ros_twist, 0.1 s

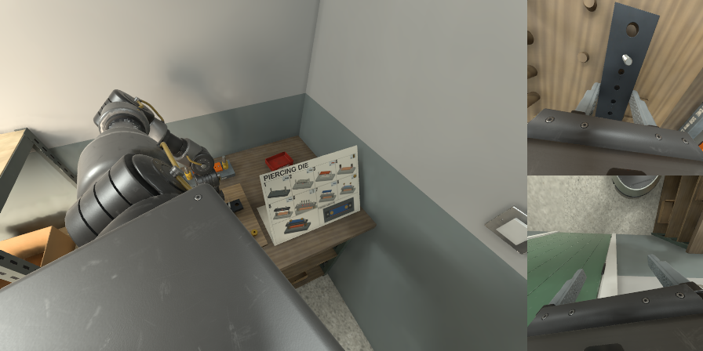R 513 -339 439, 0 0 -100, 0 100 0, 110. L 239 560 46, -1 0 -100, 22 98 0, 52. Base. Head 52 48. Camera 101 66 802, 42 52 -74, 78 -62 0

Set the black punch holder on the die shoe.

right_twist: {linear: {x: 0.000, y: 0.000, z: 0.000}, angular: {x: 0.00, y: 0.00, z: 0.00}}
right_gripper: {position: 0.110}
left_twist: {linear: {x: 0.005, y: -0.006, z: 0.007}, angular: {x: 0.00, y: 0.00, z: 0.00}}
left_gripper: {position: 0.040}
cmd_vel: {linear: {x: 0.000, y: 0.000}, angular: {z: 0.00}}
head: {pan: 0.00, tilt: 0.00}
